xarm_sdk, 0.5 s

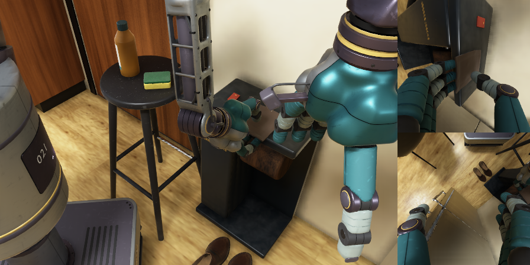R 740 -271 344, 0 0 -100, 0 100 0, 202, tips 0 -119 232, 37 116 235, 0 116 235, -37 116 235. L 752 207 26, 56 55 -62, 43 44 79, 40, tips 0 35 232, 37 -33 234, 0 -33 234, -37 -33 235. Camera 510 -606 781, 6 73 -68, 100 -9 -1
right.set_servo_cartesian([740.2, -271.0, 343.9, 180.0, -0.1, 180.0])
right.set_gripper_position(850)
right.move_thumb(0.0, -119.1, 232.1)
right.move_index(36.8, 116.4, 234.7)
right.move_middle(0.0, 116.4, 234.7)
right.move_ring(-36.8, 116.4, 234.7)
left.set_servo_cartesian([751.5, 207.4, 26.2, 128.0, 0.3, 134.9])
left.set_gripper_position(167)
left.move_thumb(0.0, 35.4, 232.0)
left.move_index(36.8, -32.7, 234.4)
left.move_middle(0.0, -32.6, 234.4)
left.move_ring(-36.8, -32.7, 234.8)

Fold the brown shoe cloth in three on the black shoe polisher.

right.set_servo_cartesian([740.3, -271.2, 343.9, 180.0, 0.0, 180.0])
right.move_thumb(0.0, -119.0, 232.1)
right.move_index(36.8, 116.3, 234.7)
right.move_middle(0.0, 116.3, 234.7)
right.move_ring(-36.8, 116.3, 234.7)
left.set_servo_cartesian([751.6, 207.7, 31.9, 127.9, 0.2, 134.9])
left.set_gripper_position(168)
left.move_thumb(0.0, 35.5, 231.9)
left.move_index(36.9, -33.1, 234.4)
left.move_middle(0.0, -32.5, 234.4)
left.move_ring(-36.9, -33.1, 234.7)
